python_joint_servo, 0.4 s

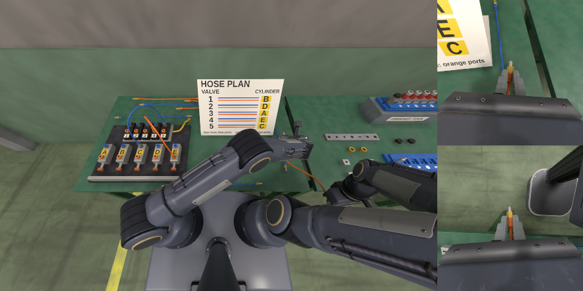R joints 18 -12 -37 136 -41 51 -33, 110 -419 130, -23 -3 -97, -13 99 -1, 10. L joints -64 88 -3 53 -65 45 -85, 466 -357 60, 70 -15 -70, -20 -98 0, 10. Torso joints 568. Base. Head 0 60. Camera 38 -4 715, 50 0 -87, 0 -100 0
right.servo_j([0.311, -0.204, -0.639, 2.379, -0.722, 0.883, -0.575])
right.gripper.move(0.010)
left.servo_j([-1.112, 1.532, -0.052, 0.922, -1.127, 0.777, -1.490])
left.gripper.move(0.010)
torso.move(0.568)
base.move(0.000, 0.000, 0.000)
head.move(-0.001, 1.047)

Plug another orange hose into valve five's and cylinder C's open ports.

right.servo_j([0.197, -0.278, -0.388, 2.347, -0.645, 1.159, -0.411])
right.gripper.move(0.000)
left.servo_j([-1.132, 1.244, -0.086, 1.289, -1.049, 0.883, -1.305])
left.gripper.move(0.000)
